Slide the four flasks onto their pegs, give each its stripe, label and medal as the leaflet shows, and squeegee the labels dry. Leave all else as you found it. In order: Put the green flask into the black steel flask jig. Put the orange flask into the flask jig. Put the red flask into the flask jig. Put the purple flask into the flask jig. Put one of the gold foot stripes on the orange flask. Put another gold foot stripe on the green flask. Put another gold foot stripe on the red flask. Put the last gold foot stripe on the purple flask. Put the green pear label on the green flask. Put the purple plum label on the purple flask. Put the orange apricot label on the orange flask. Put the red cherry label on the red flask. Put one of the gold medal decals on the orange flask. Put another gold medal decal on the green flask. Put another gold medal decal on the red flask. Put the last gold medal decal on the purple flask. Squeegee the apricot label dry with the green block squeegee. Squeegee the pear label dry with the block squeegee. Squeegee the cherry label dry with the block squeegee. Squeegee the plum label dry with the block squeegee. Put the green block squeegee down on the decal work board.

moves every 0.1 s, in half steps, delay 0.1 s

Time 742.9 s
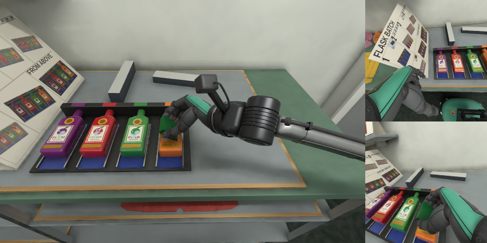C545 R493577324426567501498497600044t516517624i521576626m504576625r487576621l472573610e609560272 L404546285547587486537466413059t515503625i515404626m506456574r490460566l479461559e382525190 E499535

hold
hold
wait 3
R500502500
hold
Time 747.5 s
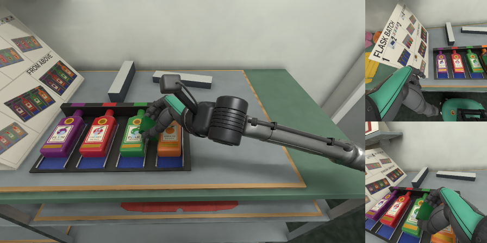C545 R481577323426568501498497600044t516517624i521576626m504576625r487576621l472573610e598564280 L404546285547587486537466413059t515503625i515404626m506456574r490460566l479461559e382525190 E499535

R516486504
R524492504
R528496506
R530498509
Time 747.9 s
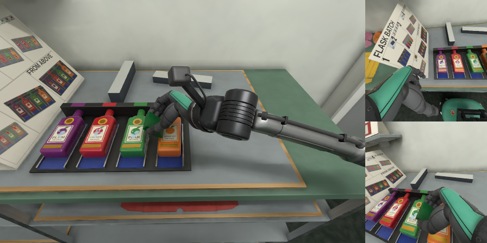C545 R484575324426567501498497600044t516517624i521576626m504576625r487576621l472573610e601562279 L404546285547587486537466413059t515503625i515404626m506456574r490460566l479461559e382525190 E499535

R526498506
R522498504
R518502504
R512506502
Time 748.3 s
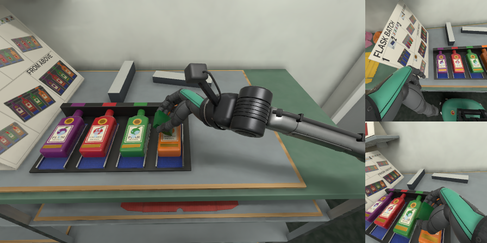C545 R490574326426567501498497600044t516517624i521576626m504576625r487576621l472573610e605561275 L404546285547587486537466413059t515503625i515404626m506456574r490460566l479461559e382525190 E499535

R508508500
R502506500
R500502500
hold
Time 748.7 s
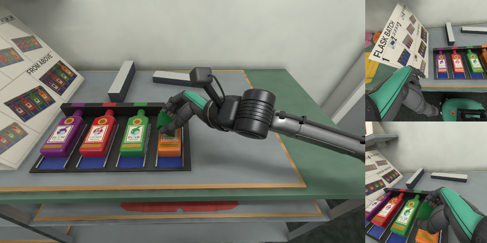C545 R491576326426567501498497600044t516517624i521576626m504576625r487576621l472573610e607561274 L404546285547587486537466413059t515503625i515404626m506456574r490460566l479461559e382525190 E499535

hold
R494490500
R486484498
R476486498
R466492495e472500523
